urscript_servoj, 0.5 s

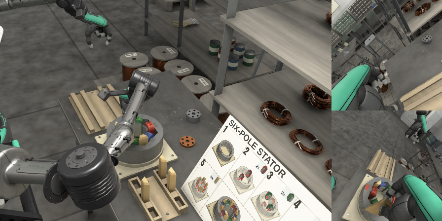R joints 124 50 -109 105 128 -57 -38, 462 -83 1025, -1 -1 -100, 12 99 -1, 3, tips 15 35 124, 16 60 125, 7 45 63, -10 42 56, -22 41 51. L joints 129 76 -106 109 81 -70 35, 527 335 1066, 0 0 -100, -100 -1 0, 33, tips 15 -14 124, 15 -79 126, 7 -44 74, -10 -40 66, -22 -40 59. Torso joints 231. Camera 132 -879 1742, 39 68 -62, 88 -47 4
servoj([2.1636, 0.8773, -1.9040, 1.8402, 2.2321, -0.9927, -0.6630]) # right
rq_move(248) # right
set_thumb([0.015, 0.035, 0.124]) # right
set_index([0.016, 0.060, 0.125]) # right
set_middle([0.007, 0.045, 0.063]) # right
set_ring([-0.010, 0.042, 0.056]) # right
set_little([-0.022, 0.041, 0.051]) # right
servoj([2.2507, 1.3332, -1.8429, 1.9046, 1.4091, -1.2262, 0.6074]) # left
rq_move(168) # left
set_thumb([0.015, -0.014, 0.124]) # left
set_index([0.015, -0.079, 0.126]) # left
set_middle([0.007, -0.044, 0.074]) # left
set_ring([-0.010, -0.040, 0.066]) # left
set_little([-0.022, -0.040, 0.059]) # left
set_torso([0.231])

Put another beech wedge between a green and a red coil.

servoj([2.4636, 0.7032, -2.1793, 2.0725, 1.6403, -0.7099, 0.6608]) # right
rq_move(255) # right
set_thumb([0.017, 0.051, 0.119]) # right
set_index([0.018, 0.045, 0.119]) # right
set_ring([-0.011, 0.043, 0.056]) # right
set_little([-0.021, 0.041, 0.052]) # right
servoj([2.2474, 1.3323, -1.8454, 1.9050, 1.4063, -1.2226, 0.6094]) # left
set_thumb([0.015, -0.013, 0.124]) # left
set_little([-0.021, -0.040, 0.059]) # left
set_torso([0.232])
